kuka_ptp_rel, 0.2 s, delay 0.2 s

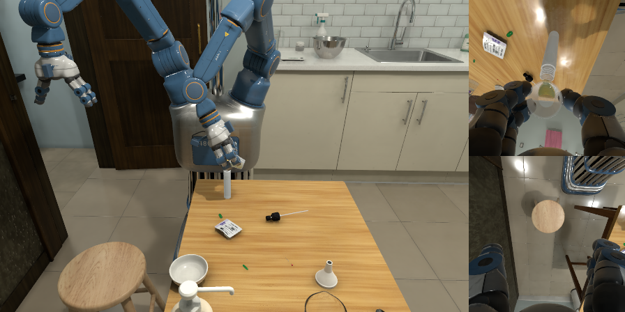R joints 3 16 -21 92 -14 66 -107, 431 -395 305, 0 0 -100, 0 100 0, 115, tips 0 -72 116, 15 70 117, -15 70 117. L joints -25 49 1 106 -63 60 71, 465 76 139, 20 49 -85, -98 11 -16, 31, tips 0 27 115, 15 -28 118, -15 -27 118. Torso joints 148. Camera 1264 104 579, -88 -2 -48, -3 100 0

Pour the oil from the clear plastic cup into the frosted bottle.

L: PTP_REL {A1 -0.52, A2 0.82, A3 -0.26, A4 -0.75, A5 0.07, A6 1.25, A7 -0.16}
L: GRIP(16.5)
